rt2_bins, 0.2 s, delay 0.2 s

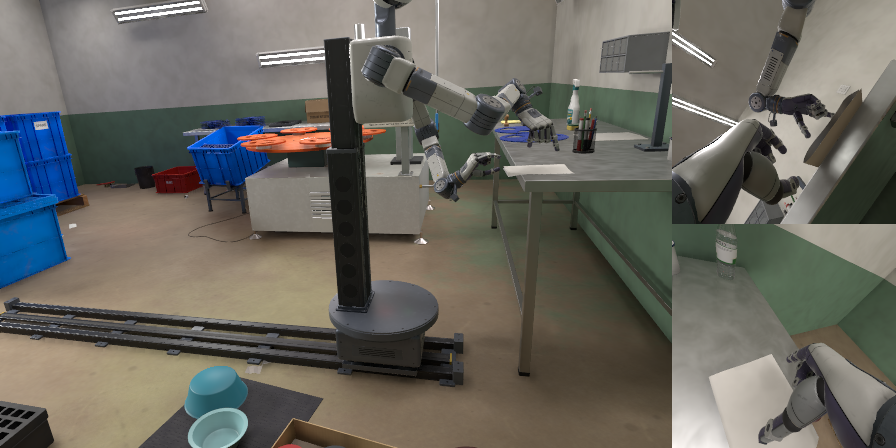R 581 59 886, 15 14 -98, 62 -78 -1, 72, tips 15 -12 123, 16 106 124, 6 44 74, -10 40 67, -21 39 60. L 439 152 812, 99 13 6, 1 33 -94, 23, tips 15 -20 124, 15 -73 125, 6 -44 74, -10 -40 66, -22 -39 59. Base. Camera 302 -1618 1146, -27 91 -30, 96 26 -7

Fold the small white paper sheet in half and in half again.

0 128 128 128 128 128 128 65 128 128 128 128 128 128 128 128 128 128 128 128 128 128 128 129 132 126 112 127 129 195 128 128 128 128 128 128 128 128 128 128 128 128 128 128 128 128 128 128
